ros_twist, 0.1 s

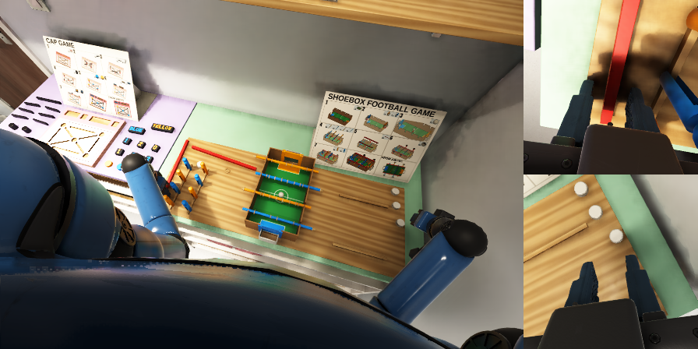R 428 -383 193, 48 -15 -86, -31 -95 0, 32. L 343 502 23, 0 0 -100, 6 -100 0, 36. Base. Camera 93 18 876, 46 13 -88, 28 -96 0

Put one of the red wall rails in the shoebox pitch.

right_twist: {linear: {x: 0.000, y: 0.000, z: 0.000}, angular: {x: 0.00, y: 0.00, z: 0.00}}
right_gripper: {position: 0.032}
left_twist: {linear: {x: 0.000, y: 0.000, z: 0.000}, angular: {x: 0.00, y: 0.00, z: 0.00}}
left_gripper: {position: 0.000}
cmd_vel: {linear: {x: 0.000, y: 0.000}, angular: {z: 0.00}}
